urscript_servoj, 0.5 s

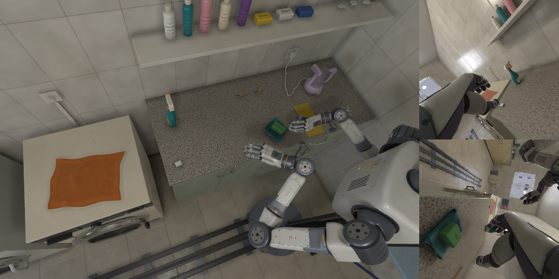R joints -23 17 22 125 -107 66 58, 420 -275 163, 82 1 -57, -1 100 0, 73, tips 15 3 125, 21 91 126, 4 91 126, -12 91 121, -27 90 109. L joints 34 25 -64 132 -29 -106 67, 489 95 289, 54 14 -83, -80 -20 -56, 40, tips 25 -38 125, 21 -93 125, 4 -93 126, -12 -94 122, -28 -95 107. Torso joints 918. Base. Camera 477 565 1196, 20 -38 -90, -77 -63 10
servoj([-0.3964, 0.3020, 0.3782, 2.1733, -1.8614, 1.1512, 1.0195]) # right
rq_move(61) # right
set_thumb([0.015, 0.003, 0.125]) # right
set_index([0.021, 0.091, 0.126]) # right
set_middle([0.004, 0.091, 0.126]) # right
set_ring([-0.012, 0.091, 0.121]) # right
set_little([-0.027, 0.090, 0.109]) # right
servoj([0.5917, 0.4353, -1.1252, 2.3056, -0.5110, -1.8466, 1.1634]) # left
rq_move(150) # left
set_thumb([0.025, -0.038, 0.125]) # left
set_index([0.021, -0.093, 0.125]) # left
set_middle([0.004, -0.093, 0.126]) # left
set_ring([-0.012, -0.094, 0.122]) # left
set_little([-0.028, -0.095, 0.107]) # left
set_torso([0.918])
set_base([0.000, 0.000, 0.0000])

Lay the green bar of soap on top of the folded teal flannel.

halt
